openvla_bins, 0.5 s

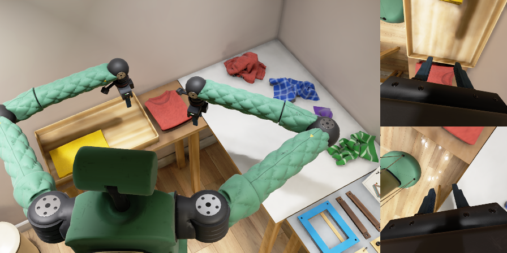R 32 -34 1742, 3 57 82, 35 -78 52, 40. L -289 -119 1830, 3 57 82, -43 -73 53, 50. Base. Camera 1620, -4 -57 -82

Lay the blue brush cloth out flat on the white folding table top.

127 128 128 128 128 128 92 126 128 128 128 128 128 117 129 127 107
